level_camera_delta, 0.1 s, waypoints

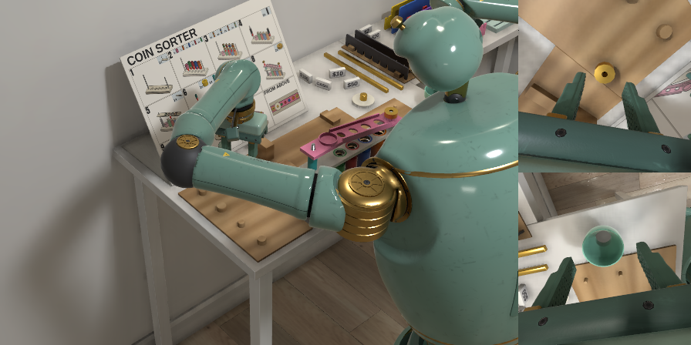R 423 1157 1719, 0 100 0, 65 0 -76, 75. L -47 1181 1447, 0 100 0, -94 0 35, 46. Base. Camera 1241, 0 64 76, 100 0 0

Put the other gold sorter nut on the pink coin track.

R501500500 L499517502501500500500 B500500500
